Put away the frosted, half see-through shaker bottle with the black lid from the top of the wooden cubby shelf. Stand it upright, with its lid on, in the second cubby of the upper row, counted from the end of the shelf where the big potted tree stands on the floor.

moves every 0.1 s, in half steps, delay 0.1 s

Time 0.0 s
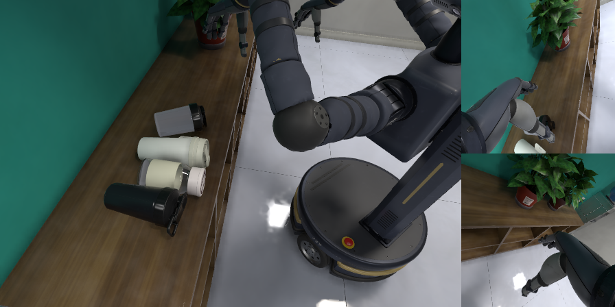C548 R573610497500600500442500582096t515488623i521606624m504606625r487607622l472604602e655575521 L504588427500600500558500418096t515512623i521394624m504394625r487393622l472396602e534581340

hold
E492490
E473466
E452438
E440421
E444427
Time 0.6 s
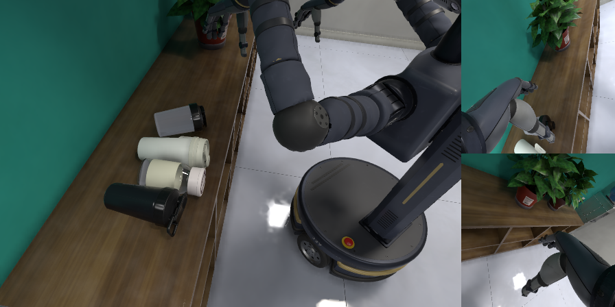C548 R573610497500600500442500582096t515488623i521606624m504606625r487607622l472604602e655575521 L504588427500600500558500418096t515512623i521394624m504394625r487393622l472396602e534581341

E463452
hold
hold
hold
hold
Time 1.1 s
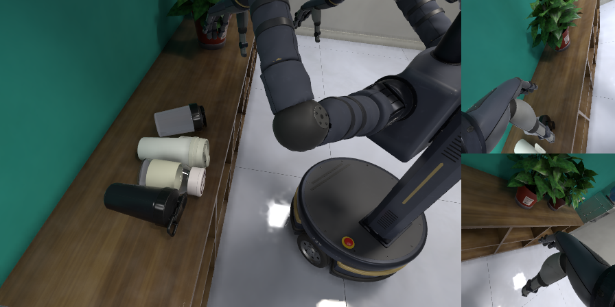C548 R573610497500600500442500582096t515488623i521606624m504606625r487607622l472604602e655575521 L504588427500600500558500418096t515512623i521394624m504394625r487393622l472396602e534581341

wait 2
L494502498
L488504493500502500500
R500500500 L478508489500504500500
L469512485500506502500
L459516480500506502500
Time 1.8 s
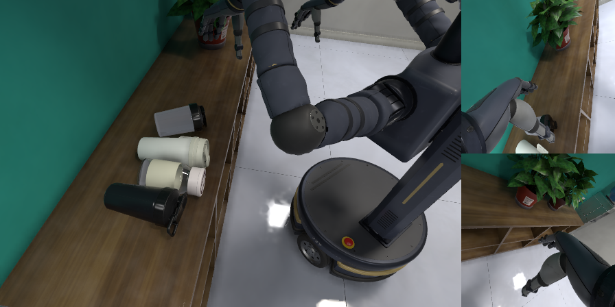C548 R573610497500600500442500582096t515488623i521606624m504606625r487607622l472604602e655575521 L500589425500600500556500417096t515512623i521394624m504394625r487393622l472396602e533583340

L453522476498508500500
L449526474498510500500
L449530474500510502500
L451532474500510502500
L453534476498510502500
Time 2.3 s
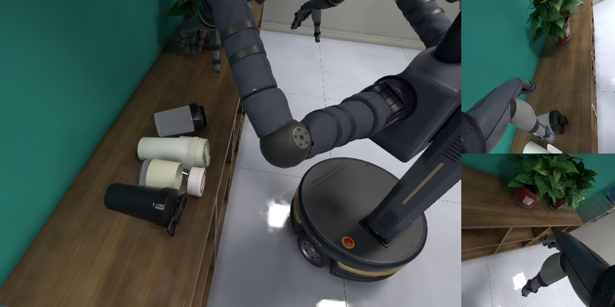C548 R573610497500600500442500582096t515488623i521606624m504606625r487607622l472604602e655575521 L487596418499600500549500413096t515512623i521394624m504394625r487393622l472396602e530593341

L455540478498510502500
L459544482500512502500
L463548484500512502500
L469550485498512502500
L476548489498510502500
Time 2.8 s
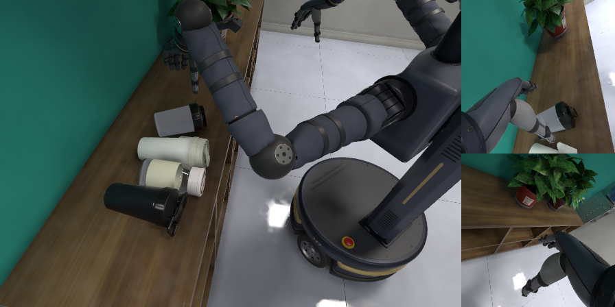C548 R573610497500600500442500582096t515488623i521606624m504606625r487607622l472604602e655575521 L475608413498600500539501408096t515512623i521394624m504394625r487393622l472396602e526606344

L480548491498510502500
L484548493498510502500
L490544496500508502500
L496536498500506502500
L498530498498506500500
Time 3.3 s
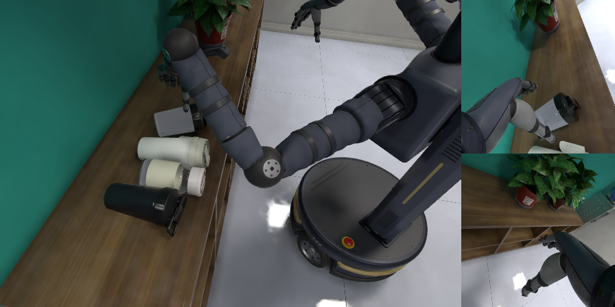C548 R573610497500600500442500582096t515488623i521606624m504606625r487607622l472604602e655575521 L471621411496600499531501405096t515512623i521394624m504394625r487393622l472396602e524621349

L498522500498504500500
L500514500
hold
L500500500
hold
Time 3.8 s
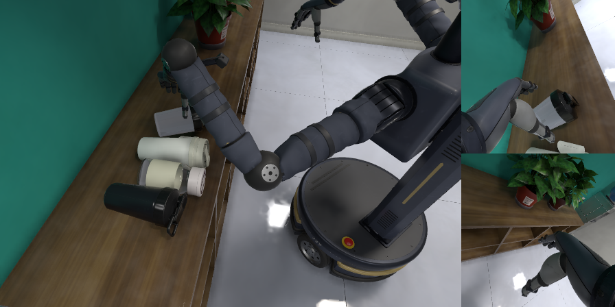C548 R573610497500600500442500582096t515488623i521606624m504606625r487607622l472604602e655575521 L470625411496600499529500404096t515512623i521394624m504394625r487393622l472396602e525626350

hold
L500504500t500497501i500502501m500501500r500502500l500501501
L500508500t500492502i500504501m500502500
L502516500t500497501i500501500m500501500
L502524500t500502500i500499500m500501500
L498530502
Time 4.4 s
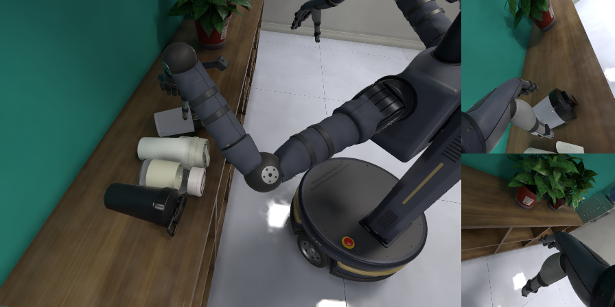C548 R573610497500600500442500582096t515488623i521606624m504606625r487607622l472604602e655575521 L471628411496600499529500404096t515507624i521397625m504395625r488395622l472397603e525628350

L496534500
L498538500
L498540500
L498540500
L498536500
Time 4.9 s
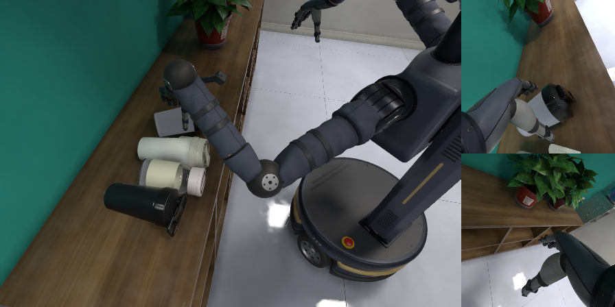C548 R573610497500600500442500582096t515488623i521606624m504606625r487607622l472604602e655575521 L470638411496600499529500404096t515510624i521396625m504395625r488395622l472397603e527635351

L498526500
L500516500
L500508498
hold
L500500500
